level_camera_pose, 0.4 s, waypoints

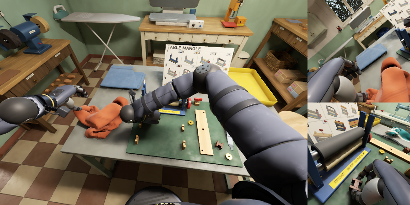R -12 574 395, -7 91 40, 99 1 15, 11, tips 15 29 124, 16 65 125, 7 44 66, -10 40 58, -21 39 53. L -318 407 357, 5 94 34, -15 35 -93, 44, tips 15 -17 125, 21 -77 126, 4 -76 125, -12 -77 122, -27 -79 109. Base. Camera 614, 0 76 66, 100 0 0
R497643349493591540599501515011t500500500i500500500m500500500r500500500l500500500 L421602339505594534485535407044t500500500i500500500m500500500r500500500l500500500 B500500500

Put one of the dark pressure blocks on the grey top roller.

R497630349493591540599501515000t502518494i502482494m500500497r499501499l500501499 L421602339505594534485535407043t500499500r500499500
